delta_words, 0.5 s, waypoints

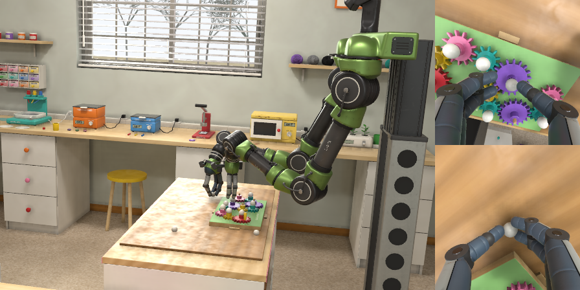R 4 640 2107, 0 100 0, 64 0 77, 10, tips 0 -13 145, 12 13 146, -12 16 147. L 78 585 1927, 0 100 0, -8 0 100, 27, tips 0 22 145, 12 -22 146, -12 -22 146. Base. Camera 1434, 1 20 98, 100 -4 0

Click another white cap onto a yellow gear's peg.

R right 83 up 43 near 59 tipaway 0 close 10t500516493i500490496m500484494 L left 84 up 5 near 97 ccw 2 open 1t500501500i500500500m500499500 B500500500
